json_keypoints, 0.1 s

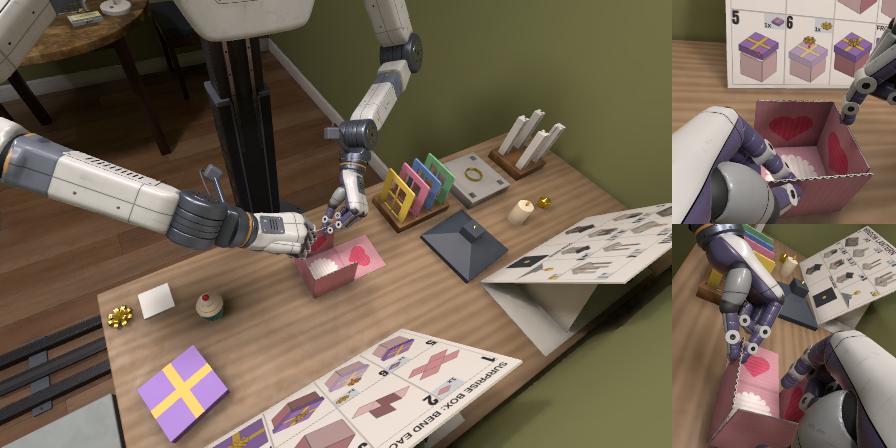R 462 -97 122, -4 25 -97, 29 93 23, 35, tips 15 11 124, 15 79 125, 6 44 74, -10 40 66, -21 39 59. L 433 -5 81, 7 -71 -70, -100 -9 -2, 0, tips 16 -42 124, 17 -52 125, 7 -45 62, -10 -42 56, -22 -41 51. Camera 796 -249 687, -48 36 -80, 50 86 8
{"right": {"points": [466.6, -127.2, 238.3, 453.8, -122.7, 115.9, 469.8, -71.5, 128.5], "thumb": [15.0, 11.5, 124.3], "index": [14.7, 79.4, 125.0], "middle": [6.1, 43.8, 74.3], "ring": [-10.5, 40.3, 65.9], "little": [-21.4, 39.2, 59.5]}, "left": {"points": [423.6, 80.4, 165.5, 422.6, -5.6, 81.2, 442.5, -3.8, 81.5], "thumb": [15.7, -42.4, 123.8], "index": [16.5, -52.4, 125.3], "middle": [6.7, -44.9, 62.4], "ring": [-10.4, -42.5, 56.1], "little": [-21.8, -41.3, 51.2]}}

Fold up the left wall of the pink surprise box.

{"right": {"points": [463.3, -133.8, 241.3, 447.0, -114.1, 122.3, 465.2, -79.1, 132.7], "thumb": [15.0, 21.5, 124.3], "index": [14.7, 67.4, 125.0], "middle": [6.1, 43.9, 74.3], "ring": [-10.6, 40.3, 66.1], "little": [-20.9, 39.2, 59.4]}, "left": {"points": [423.8, 80.7, 161.9, 422.3, -4.9, 77.2, 442.2, -3.1, 77.4], "thumb": [21.0, -72.6, 107.8], "index": [24.6, -18.6, 104.3], "middle": [6.7, -44.9, 62.3], "ring": [-10.2, -42.4, 56.2], "little": [-21.3, -40.9, 51.5]}}
